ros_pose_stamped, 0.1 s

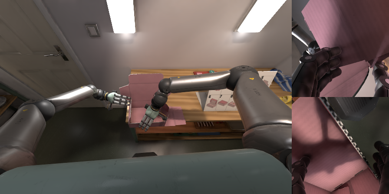R 395 -38 857, -11 27 -96, -83 51 24, 123, tips 0 -70 146, 23 71 147, 0 71 146, -23 73 145. L 505 93 941, -34 -94 3, 51 -21 -83, 66, tips 0 75 145, 23 -8 147, 0 -8 146, -23 -3 144. Base. Head -4 54. Camera 127 -4 1502, 59 -4 -81, -7 -100 0
right_pose: {position: {x: 0.3950, y: -0.0377, z: 0.8574}, orientation: {x: -0.473, y: 0.869, z: 0.146, w: 0.017}}
right_gripper: {position: 0.1227}
right_thumb: {thumb_x: 0.0000, thumb_y: -0.0697, thumb_z: 0.1457}
right_index: {index_x: 0.0230, index_y: 0.0711, index_z: 0.1467}
right_middle: {middle_x: 0.0000, middle_y: 0.0707, middle_z: 0.1463}
right_ring: {ring_x: -0.0230, ring_y: 0.0731, ring_z: 0.1453}
left_pose: {position: {x: 0.5047, y: 0.0931, z: 0.9406}, orientation: {x: 0.313, y: 0.622, z: -0.713, w: 0.087}}
left_gripper: {position: 0.0656}
left_thumb: {thumb_x: 0.0000, thumb_y: 0.0752, thumb_z: 0.1451}
left_index: {index_x: 0.0230, index_y: -0.0080, index_z: 0.1466}
left_middle: {middle_x: 0.0000, middle_y: -0.0080, middle_z: 0.1462}
left_ring: {ring_x: -0.0230, ring_y: -0.0032, ring_z: 0.1444}
base: {forward: 0.0000, left: 0.0000, turn_left: 0.000}
head: {pan: -0.068, tilt: 0.941}

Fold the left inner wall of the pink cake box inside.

right_pose: {position: {x: 0.3956, y: -0.0389, z: 0.8505}, orientation: {x: -0.463, y: 0.872, z: 0.159, w: 0.004}}
right_gripper: {position: 0.1249}
right_thumb: {thumb_x: 0.0000, thumb_y: -0.0727, thumb_z: 0.1447}
right_index: {index_x: 0.0230, index_y: 0.0710, index_z: 0.1468}
right_middle: {middle_x: 0.0000, middle_y: 0.0711, middle_z: 0.1466}
right_ring: {ring_x: -0.0230, ring_y: 0.0675, ring_z: 0.1473}
left_pose: {position: {x: 0.5030, y: 0.0915, z: 0.9403}, orientation: {x: 0.314, y: 0.620, z: -0.714, w: 0.084}}
left_gripper: {position: 0.0632}
left_thumb: {thumb_x: 0.0000, thumb_y: 0.0733, thumb_z: 0.1453}
left_index: {index_x: 0.0230, index_y: -0.0078, index_z: 0.1465}
left_middle: {middle_x: 0.0000, middle_y: -0.0077, middle_z: 0.1462}
left_ring: {ring_x: -0.0230, ring_y: -0.0222, ring_z: 0.1504}
base: {forward: 0.0000, left: -0.0001, turn_left: 0.000}
